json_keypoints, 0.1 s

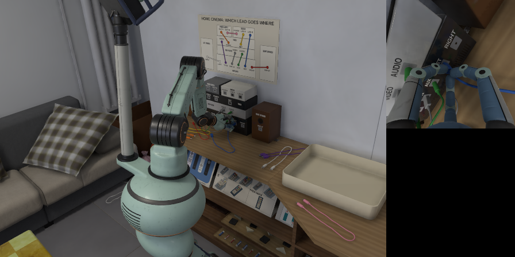R 612 214 61, 86 -15 -48, -49 1 -87, 5, tips 0 -15 144, 7 3 135, -7 3 135. Base. Camera -716 -866 923, 61 65 -45, 70 -71 -7
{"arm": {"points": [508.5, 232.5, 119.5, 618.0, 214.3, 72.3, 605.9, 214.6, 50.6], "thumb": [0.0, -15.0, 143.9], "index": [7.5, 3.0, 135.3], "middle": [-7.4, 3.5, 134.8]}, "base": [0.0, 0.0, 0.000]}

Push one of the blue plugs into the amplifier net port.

{"arm": {"points": [514.5, 231.8, 119.9, 623.1, 213.7, 71.0, 613.3, 214.0, 53.4], "thumb": [0.0, -16.0, 142.8], "index": [-4.0, -0.8, 128.4], "middle": [2.5, -0.7, 128.3]}, "base": [0.1, 0.0, 0.000]}
